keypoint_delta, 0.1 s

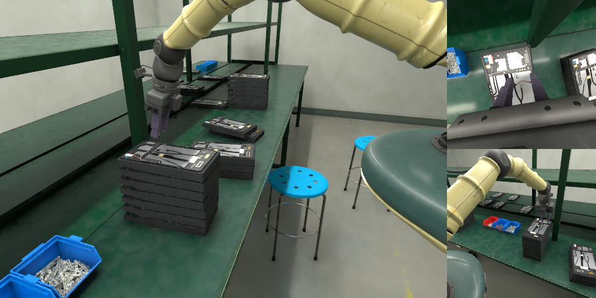R -177 288 748, -23 97 10, 26 -4 96, 36. Camera 1286, 0 42 91, 100 0 0

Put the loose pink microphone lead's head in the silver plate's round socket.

R500519509498500510500500499
